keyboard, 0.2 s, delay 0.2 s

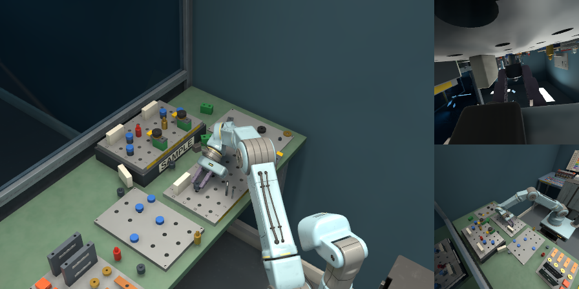R -31 1152 1136, -51 50 -70, 81 0 -58, 24. Base. Camera 2070, 2 66 75, 100 -4 0

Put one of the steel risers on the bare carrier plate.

> f6 w1 j1 x10
